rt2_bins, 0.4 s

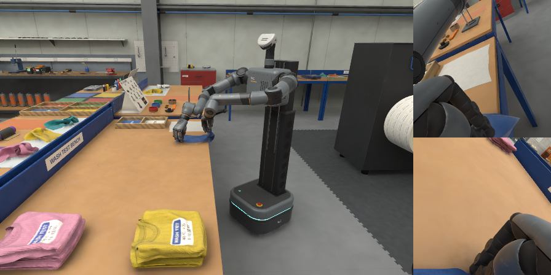R 706 -86 19, 2 1 -100, 91 41 2, 0, tips 15 43 124, 24 49 124, 6 49 124, -13 47 121. L 526 -24 75, -15 -6 -99, 18 98 -9, 0, tips 13 -44 122, 24 -48 124, 6 -51 127, -13 -48 121. Base. Camera 1422 1278 606, -52 -78 -35, -83 55 1

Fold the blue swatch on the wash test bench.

0 127 126 135 128 128 133 255 128 128 128 128 128 128 128 128 128 128 128 128 127 130 128 128 128 126 255 128 128 128 128 128 128 128 128 128 128 128 128 128 128 128
